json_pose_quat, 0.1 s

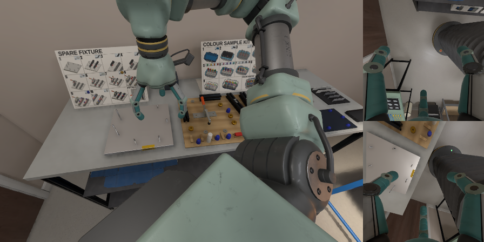R 333 -206 283, 0 1 -100, -77 63 0, 110, tips 0 -66 147, 54 31 147, -54 31 147. L 307 333 323, 0 0 -100, 0 -100 0, 142, tips 0 82 147, 71 -41 147, -71 -41 147. Base. Head -43 49. Camera 82 -52 552, 48 -45 -75, -68 -74 0
{"right": {"position": [0.333, -0.206, 0.283], "rotation": [0.002, -0.428, 0.904, 0.003], "gripper": 0.110, "thumb": [0.000, -0.066, 0.147], "index": [0.054, 0.031, 0.147], "middle": [-0.054, 0.031, 0.147]}, "left": {"position": [0.307, 0.333, 0.323], "rotation": [0.002, 1.000, 0.001, 0.000], "gripper": 0.142, "thumb": [0.000, 0.082, 0.147], "index": [0.071, -0.041, 0.147], "middle": [-0.071, -0.041, 0.147]}, "base": [0.000, 0.000, 0.000], "head": [-0.744, 0.851]}

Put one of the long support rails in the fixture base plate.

{"right": {"position": [0.334, -0.270, 0.269], "rotation": [0.003, -0.538, 0.843, -0.001], "gripper": 0.092, "thumb": [0.000, -0.059, 0.147], "index": [0.044, 0.025, 0.147], "middle": [-0.044, 0.025, 0.147]}, "left": {"rotation": [0.001, 1.000, 0.001, 0.000]}}
